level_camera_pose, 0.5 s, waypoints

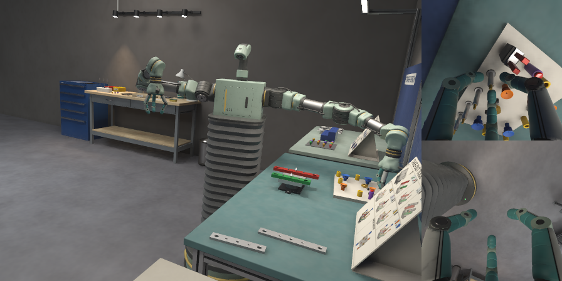R -287 243 1667, 0 100 0, -97 0 23, 63, tips 0 -39 147, 34 20 147, -34 20 147. L 811 457 1283, 0 100 1, -76 1 -65, 34, tips 0 25 147, 22 -12 146, -22 -12 146. Base. Camera 513, 2 23 97, 100 -7 0
R428561667500600500403500523063t500500500i500500500m500500500 L703614571500600501424501435034t500500500i500500500m500500500 B500500500

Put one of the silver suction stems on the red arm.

R428561667500600500403500523062t500499500i501500500 L703615571500600500424500435007t500485500i489506500m511506500
